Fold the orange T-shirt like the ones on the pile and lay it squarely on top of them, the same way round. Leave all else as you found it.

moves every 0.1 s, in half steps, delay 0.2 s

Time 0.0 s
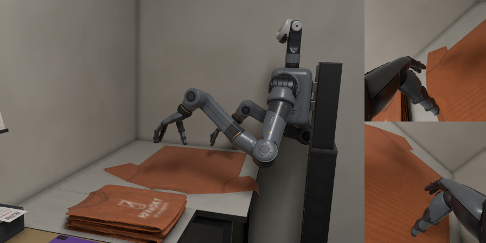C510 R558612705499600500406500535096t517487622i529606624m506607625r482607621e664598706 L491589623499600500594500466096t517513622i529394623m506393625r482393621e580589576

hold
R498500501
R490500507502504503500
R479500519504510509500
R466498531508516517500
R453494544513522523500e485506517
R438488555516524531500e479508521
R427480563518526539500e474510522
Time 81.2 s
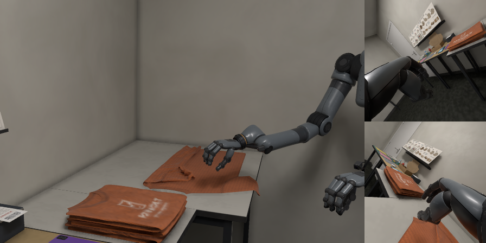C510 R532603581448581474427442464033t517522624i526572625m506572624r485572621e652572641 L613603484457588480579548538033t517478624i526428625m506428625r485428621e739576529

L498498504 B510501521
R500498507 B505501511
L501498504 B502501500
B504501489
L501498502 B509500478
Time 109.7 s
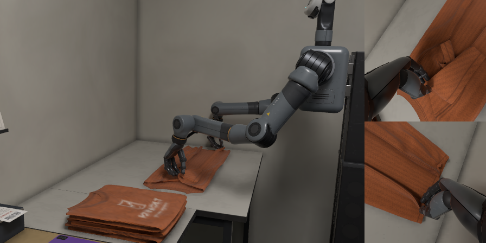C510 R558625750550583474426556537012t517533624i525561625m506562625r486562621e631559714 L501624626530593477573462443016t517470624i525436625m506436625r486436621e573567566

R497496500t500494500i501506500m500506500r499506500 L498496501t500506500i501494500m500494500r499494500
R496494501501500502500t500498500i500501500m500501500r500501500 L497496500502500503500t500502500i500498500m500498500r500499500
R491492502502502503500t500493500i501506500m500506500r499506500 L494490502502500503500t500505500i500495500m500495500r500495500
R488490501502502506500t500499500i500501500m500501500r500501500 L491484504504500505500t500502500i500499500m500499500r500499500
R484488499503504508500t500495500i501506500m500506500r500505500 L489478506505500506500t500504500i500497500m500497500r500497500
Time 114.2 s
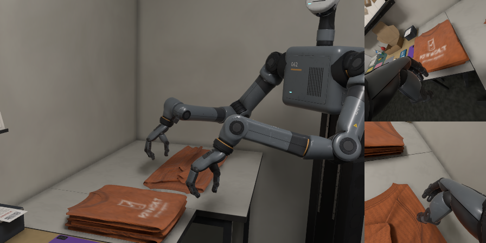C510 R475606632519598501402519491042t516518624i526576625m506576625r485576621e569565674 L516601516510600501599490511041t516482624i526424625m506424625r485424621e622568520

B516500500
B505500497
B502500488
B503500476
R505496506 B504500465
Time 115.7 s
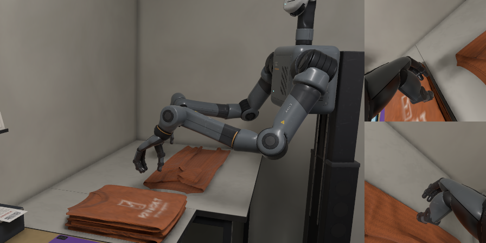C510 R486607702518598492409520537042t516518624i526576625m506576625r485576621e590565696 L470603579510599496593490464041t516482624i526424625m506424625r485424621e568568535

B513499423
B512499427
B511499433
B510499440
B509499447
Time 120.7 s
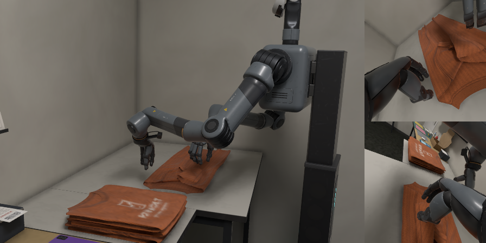C510 R525610621500600500428500431035t517521624i526572625m506572625r485572621e615574688 L466616620500600499482499402035t517479624i526428625m506428625r485428621e530563546

R489526453500470500500 L501518489500508500500
R490528454497470500500 L500518490502506499500
R491530459497470500500 L501518492502506499500
R491532462498470501500 L501520492500506500500
R490532464500472500500 L501520492500504500500
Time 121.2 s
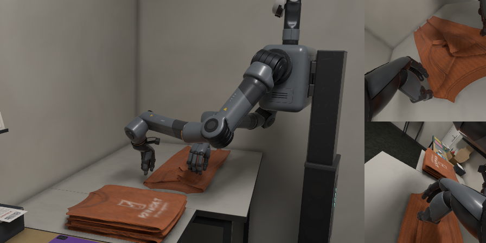C510 R522617608500600500451500413035t517521624i526572625m506572625r485572621e602572685 L466621617500600500476500403035t517479624i526428625m506428625r485428621e530563546

R490534467500472500500 L501520492500504500500
R490532470498474501500 L502518493
R494520482497484500500 L502512496
hold
R501500502500500500500 L500498500
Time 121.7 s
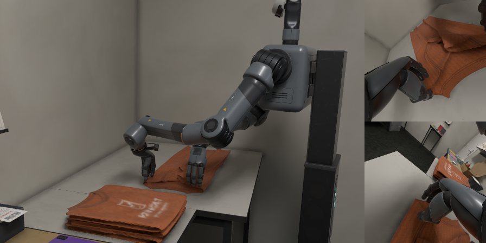C510 R520625600500600500472500404035t517521624i526572625m506572625r485572621e592569680 L467626615500600500473500404035t517479624i526428625m506428625r485428621e530563547

hold
hold
hold
R500506500 L500506500
R500514500 L501516504501502502500
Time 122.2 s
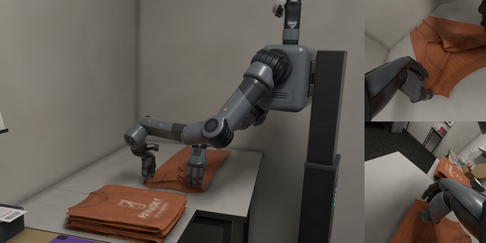C510 R520625600500600500472500404035t517521624i526572625m506572625r485572621e592569680 L466626615500600500473500404035t517479624i526428625m506428625r485428621e530563547

R502520499 L502524506
R503522500 L502526506
R501520502 L502522506
R500516500 L501516502
R500512500 L500512500i500499500
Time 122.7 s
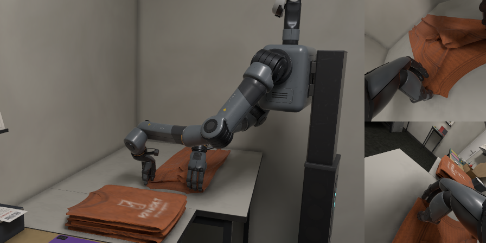C510 R520630600500600500472500404035t517521624i526572625m506572625r485572621e593569679 L467631616500600500472500404035t517479624i526428625m506428625r485428621e530563549

R500510500
R498508501 L499508498i500498500
Rt501502500 Lm500498501
R500506503 L500506497i500497501
hold
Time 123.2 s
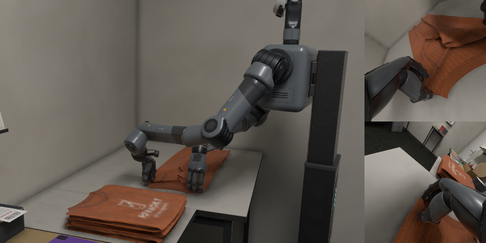C510 R520631600500600500472500404036t517520624i526572625m506572625r485572621e592569678 L467632617499600501472501404033t517479624i526429624m506429624r485428621e530564550

Li500497501m500498501
Lm500498501
R501504502 Li500497500
Rt500503500
Li500497500m500498501
hold
Rt501502499 Li500497501
Lm500497501
hold
R498504501t501503500i500497500m500499500r500495500 Lt500497500i500501500m500501500r500505500
R500506503t501507499i500495499m500498499r501493500 L501506502t501492499i500504499m500502500r501506500
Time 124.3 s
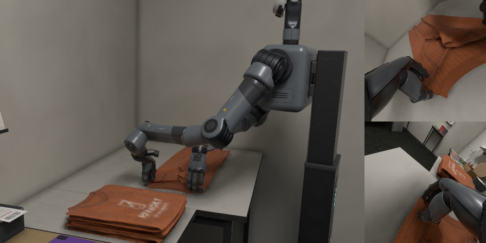C510 R520631600500600500472500404034t517521623i526572625m506572625r485572621e593569679 L467632616499600501472501404035t517479624i526428625m506428625r485428621e530564549

R501506504t501513498i499492498m500496499 L501506504t501485497i499508498m500505499
R501504504t502520495i499490497m500494498 L501506504t502481495i499511498m500506499r500503500
R500504503t502519496i499491498r500498500 L501506502t501484495i499510498m500506499r500503500
R501504502t501514496i499493498m500495499r500498500 L500506500t501490497i499508498m500505499r500504500
R502502503i500495499m500496500r500497500 L502504499t500494499i500506499m500504500r500504500
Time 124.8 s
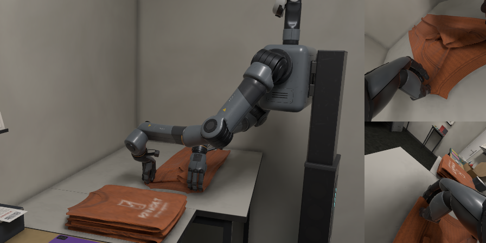C510 R520631601500600500472500404009t518538620i525561622m506566623r486565621e593569679 L467632618499600500472500404007t518460619i525439623m506434623r486434621e530564550

R501502504t500505499i500496500m500496500r500496500 L503504500t500497500m500503500r500504500
R501504504t501505499i500495500m500496500r500496500 L501506502t500495499i500505499m500504500r500503500
R501506504t501506499i500495499m500496500r500497500 L501506502t500496499r500503500
R501506504t501507498i499493498m500495499r500497500 L502506503t501493498i500506499m500504500r500503500
R500506507m500495499r500497500 L502506503
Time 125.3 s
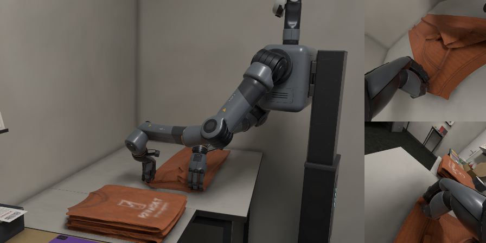C510 R520631601500600500472499404001t518542620i525558623m506562623r486560621e593569680 L467632618499600500472500404000t518457620i525441623m506439623r486440621e530564550

R502506509t501508497i499492498m500495499r500497500 L502506503t501492497i499507498m500504499r500502500
R502506509t501509497 L502508503t501491497i499508498r500502500
Rm500496499r500498500 L504506505
R500508507t501510497i499491497r500498500 L504506505t501490496i499508497m500503499
R502508509t501510496m500496499r500498500 Lt501489496i499509497m500504499r500502500
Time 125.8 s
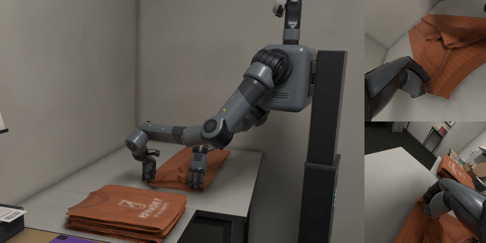C510 R521631602499600500472499404000t518543620i524558624m506558623r487556621e594569681 L467632619499600500472500404000t518458620i524442624m506442623r487444621e530564551

R503508510i499490497r500498500 L502506506
R502506509t501510496m500496499
Rm500496499 Lt501488496
Rt502511496i499489497m500495499r500499500
Ri499489496 Lr500501500
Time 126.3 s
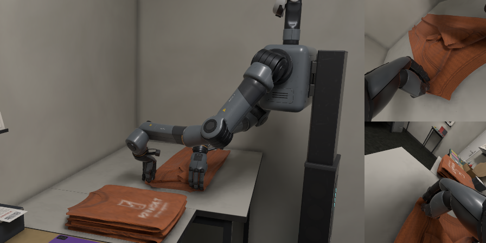C510 R521631603500600499472499404000t517543621i524557624m506557624r487554621e594569681 L468632620499600500472500404000t518458621i524442624m506443623r487445621e530564551

Rt502512495m500495498r500499500 Lt501488495i499510496m500504499
Rt502513495i499489496m500495498r500498500 L501506502
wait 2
Rt502513495
Ri499488496m500495498 Lt501487495
hold
R501502504 L501500502
R500492503502498499500t502514494i499488495m500495498r500499500 L500490500
R498482501m500495498 L499482498499498498500i499511496
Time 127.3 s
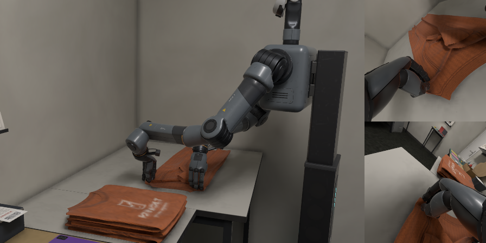C510 R521631603500600500472500404000t517543621i524556625m506556624r487551621e594569682 L468632620499600500472500404000t518457621i525442624m506443624r487446621e530564551

R498474497 L499474496
R498472494 L500470493r500501500
R500468493 L498468491m500504498
R498466491 L497468492
R497466490 L496466491499500498500
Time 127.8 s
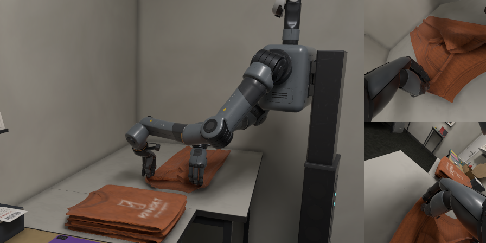C510 R521624602500600500473500404000t517543621i524556625m506555624r487550621e593568683 L467625619500600500473500404000t518457621i525442624m506443624r487447621e530563548

R496462488497500500500 L495462486497500500500
R495458486496500501500 L493458485496500501500
R494456482496500501500 L495456484496500501500
R494454479496500501500 L493454480496500501500
R496464485496500501500 L495464484496500501500
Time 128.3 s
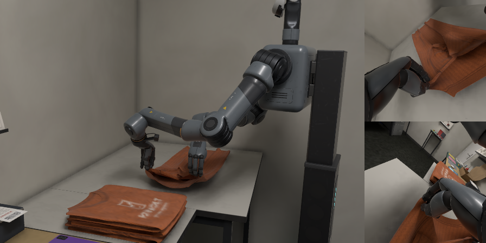C510 R520613599500600498473498404000t517543621i524556625m506555624r487550621e591567682 L466614615499600497473497404000t518457621i525442624m506443623r487447621e529561544

L497482492
R500498500
R500500500
hold
hold
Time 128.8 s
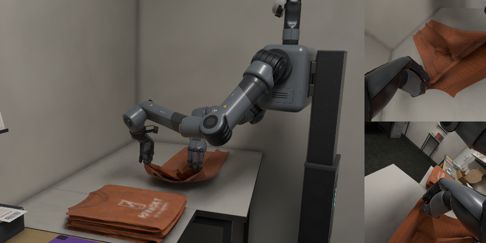C510 R519609597499600496473496404000t517543621i524556625m506555624r487550621e590567682 L465609613499600495473495404000t518457621i525442624m506443623r487447621e528559542

hold
R496476488498500501500 L496476488498502501500
R493450478497502502500 L493450478496502501500
R492440473497502502500 L491440474494500502500
R495442474496500501500 L491442474494500502500
R495442476496500501500 L492442476494500502500
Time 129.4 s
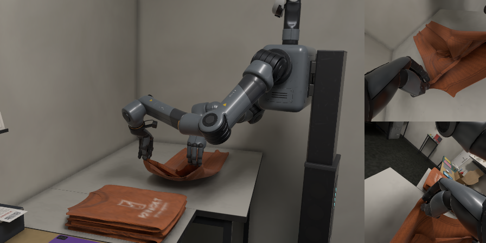C510 R518600593498600494472494404000t517543621i524556625m506555624r487550621e587566680 L464601609498600493473492404000t518457621i525442624m506443623r487447621e527557539

R491442479497500502500e468476507 L493444480494500502500
R493442480494500502500e466472511 L494444482494500502500
R495442484494500502500e470472513 L495444484494500499500
R496444485494502502500e471468515 L495444486494500499500
R497444487496500501500e473472511 L496444488494500502500
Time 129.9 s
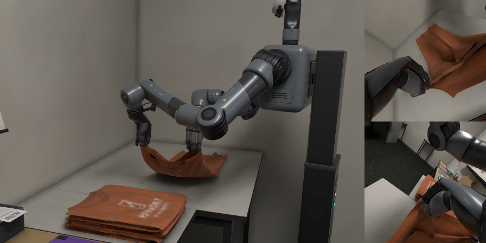C510 R516584587497599490473489404000t517543621i524556625m506555624r487550621e579560681 L462585603496599487473487405000t518457621i525442624m506443623r487447621e524552536

R497444490496500501500e474472509 L497444490494502502500
R497444490494500502500e474466515 L497446490493500500500
R496446491494500502500e472458519 L496446491491500502500
R497446492494500502500e472456519 L497446492492500503500e480468493
R498444491493500500500e475456519 L497446492494500502500e479458486
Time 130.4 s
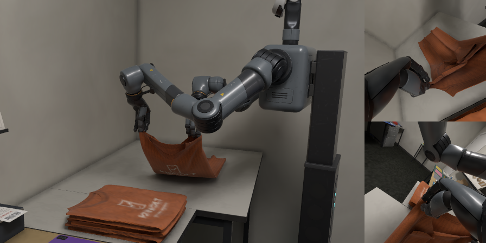C510 R516569584495599485473484405000t517543621i524556625m506555624r487550621e572550685 L461570600495598481473480406000t518457621i525442624m506444623r487447621e519546535

R497446492493500500500e475454519 L497446492493500500500e480458490
R497446492492500503500e477454520 L498446494493500500500e480458493
R499446496492500503500e482456519 L499446496494500502500e481452489
R500446497494500502500e487468510 L499448498492500503500e481448489
R500452500494500502500e492482503 L499450498494500502500e484450492
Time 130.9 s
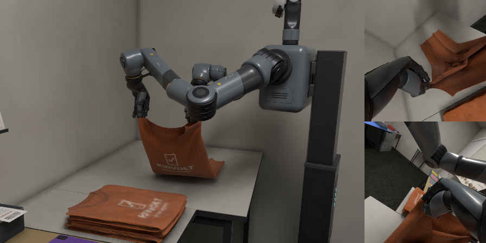C510 R515555581494598479473478406000t517543621i524556625m506555624r487550621e565538690 L460556598493597475473474407000t518457621i525442624m506444623r487447621e514534532

R502472499496500501500 L502470499496500501500e490470497
R500490500 L500490500e497490500
L500500500
hold
R500500500
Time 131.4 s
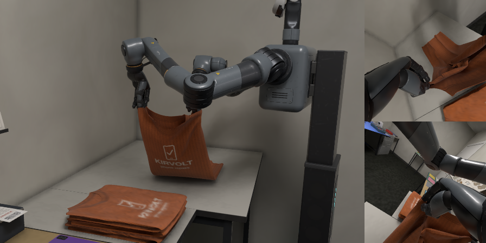C510 R515548581493597476474475407000t517543621i524556625m506555624r487550621e564535691 L460549598492595471474470408000t517457621i525442624m506444623r487447621e512527531

hold
hold
hold
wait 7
R500480497497500500500 L500480497497500500500e495478496
R499460496494500502500 L499460496496500501500e491456492
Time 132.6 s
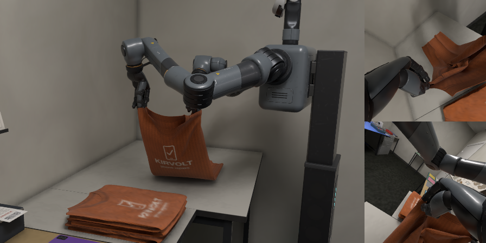C510 R515548581493597476473475407000t517543621i524556625m506555624r487550621e564536691 L460549598492595471474470408000t517457621i525442624m506444623r487447621e512527531

R499450496492500503500 L499450496494500502500e491448492
R502452496491500502500 L502452496494500502500e492452496
R499452496491500502500e493476508 L501452494494500502500e493460500
R499454496491500502500e491462514 L501452494494500502500e490462503
R499454496492500503500e492470509 L499452496494500502500e494458502
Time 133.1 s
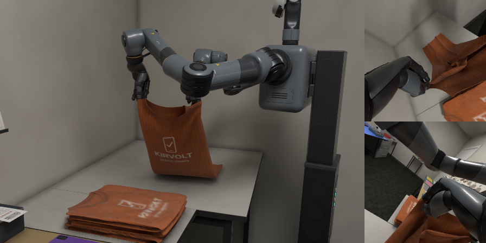C510 R515537580492595470474469409000t517543621i524556625m506555624r487550621e562532691 L460538596490594467474466410000t517457621i525442624m506444623r487447621e509515530

R499456496492500503500e494484502 L499456496496500501500e496458501
R500472497 L500472497497500500500e497472502
R502490499497500500500 Le500494500
hold
hold
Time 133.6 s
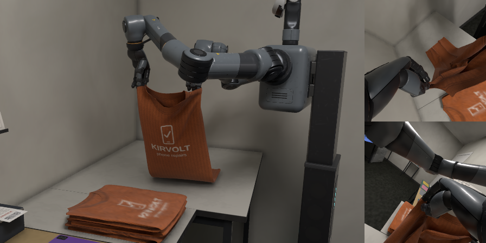C510 R515527579490593465475463410000t517543621i524556625m506555624r487550621e561527692 L460528595490592463474462411000t517457621i525442624m506444623r487447621e508507530

L500500500
hold
hold
hold
R500500500
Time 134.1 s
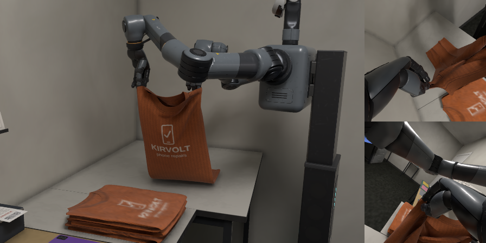C510 R515527579490593464474463411000t517543621i524556625m506555624r487550621e561527692 L460528595490592463474462411000t517457621i525442624m506444623r487447621e508507530

hold
hold
hold
hold
hold
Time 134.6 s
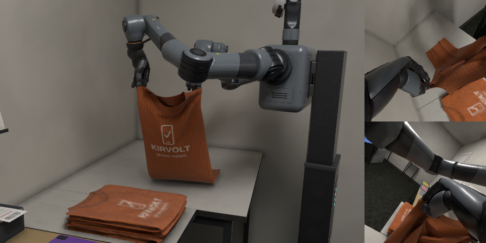C510 R515528579490593464474463411000t517543621i524556625m506555624r487550621e561527692 L460528595490592463474462411000t517457621i525442624m506444623r487447621e508507530

hold
hold
R508522501498500501500 L506522498498500501500
R515544503 L515544496
R518552504497500502500 L518552497496500501500
R518550504 L514550499
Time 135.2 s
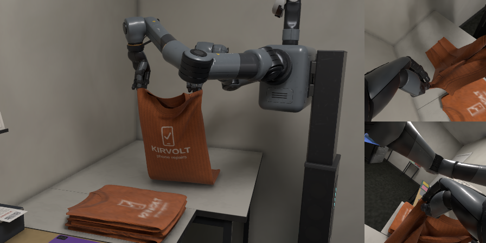C510 R516532579490593464475462411000t517543621i524556625m506555624r487550621e563531693 L461533595489592463474461412000t517457621i525442624m506444623r487447621e510509528

R516550508496500501500 L511550501498498501500
R514548512 L511546504498498501500
R513546513497500500500 L512544509498500501500
R512544516496500501500 L513542513498502501500
R512542519 L512542516496500501500
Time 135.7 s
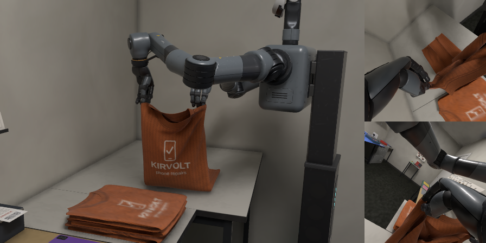C510 R520545581489591460475459412000t517543621i524556625m506555624r487550621e570540697 L464546595489591460475459412000t517457621i525442624m506444623r487447621e512513525

R513540520497500502500 L511540521
R514536525496500501500 L513536527497500502500
R513536530496500501500 L513534530497500502500
R515534536496498501500 L514534537496500501500
R514532542496500501500 L514532542496500501500
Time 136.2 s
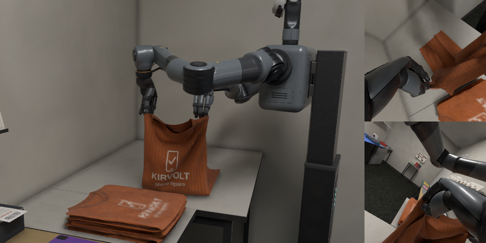C510 R523556587487589457475455414000t517543621i524556625m506555624r487550621e580546703 L467557601488589457476455414000t517457621i524442624m506444623r487447621e511518528

R515530546496500501500 L515530546496502501500
R515532549494500502500 L515530549497500502500
R516530548494500502500 L515530549497500502500
R516530548496498501500 L515532546496500501500
R516530548496498501500 L515530546496500501500
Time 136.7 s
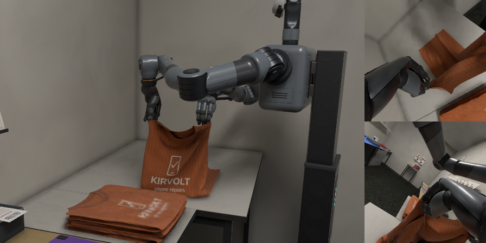C510 R527565600486587452476450417000t517543621i524556625m506555624r487550621e593548713 L471566614487587453476452416000t517457621i524442624m506444623r487447621e507524538

R515532549494500499500 L515530549497500502500
R515532549494500499500 L515530549497500502500
R516532548496500501500 L515532549497502502500
R515534546496500501500 L515534546497500502500
R514534542496498501500 L514532542497500502500
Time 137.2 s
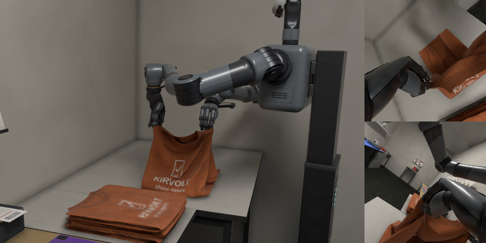C510 R531573613485584448477446419000t517543621i524556625m506555624r487550621e605546720 L475574627486585450477448418000t517457621i524442624m506444623r487447621e505529550

R508522527 L509520526
L502506509
R502500499500500500500
L500500497
hold
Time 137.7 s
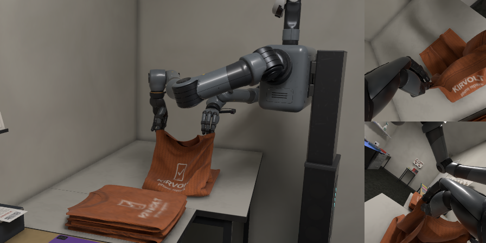C510 R532578619485583446477444420000t517543621i524556625m506555624r487550621e611547721 L476579633485584448477446419000t517457621i524442624m506444623r487447621e504531556

hold
hold
hold
hold
hold
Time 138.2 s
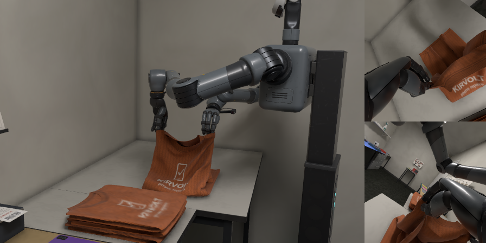C510 R532578619485583446477444420000t517543621i524556625m506555624r487550621e611547721 L477579633485584448477446419000t517457621i524442624m506444623r487447621e504531555

hold
R504500509 L500500513
R510500520 L500500523
R513500523498500501500 L499500528
R513500523 L499502528
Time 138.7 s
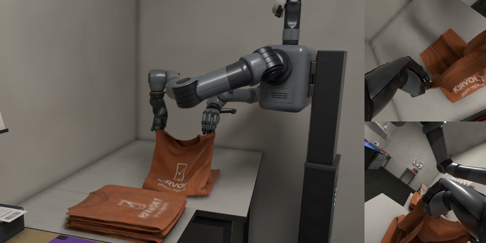C510 R533578621485583446477444420000t517543621i524556625m506555624r487550621e613546722 L476579635485584449477446419000t517457621i524442624m506444623r487447621e504531558

R511502521 L499502526497500500500
R513502520497500500500 L498500524
R513502520 L499500526
R513500520 L499500526
R513500520 L499502526
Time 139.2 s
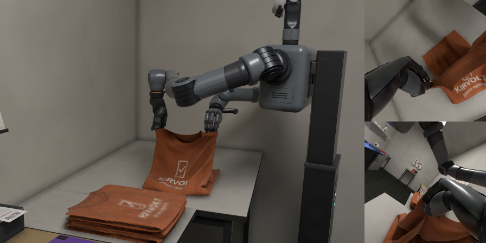C510 R537578627484582445478442421000t517543621i524556625m506555624r487550621e620546724 L476579642485584447477445420000t517457621i524442624m506444623r487447621e504531566

R513502520 L498500524
R507500512 L499500516
hold
hold
hold
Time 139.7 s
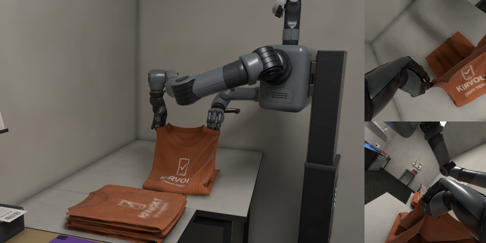C510 R539579631484582445478442421000t517543621i524556625m506555624r487550621e624544725 L475580647485584447477445420000t517457621i524442624m506444623r487447621e504531571

R500500500498500501500
hold
hold
hold
hold
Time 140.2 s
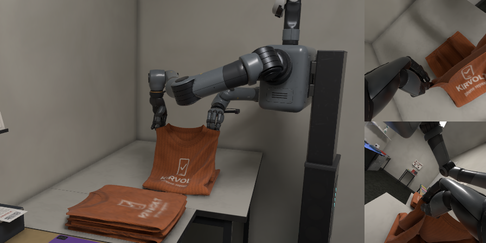C510 R539579631483581444478442422000t517543621i524556625m506555624r487550621e624545724 L475580647485584447477445419000t517457621i524442624m506444623r487447621e504531570

hold
R499514511499500498500 L500512510498502501500
R497526525497500500500 L500524523
R497532530496500501500 L500530530498500501500
R497532530 L500530530498500501500
R499532526497500500500 L502530526
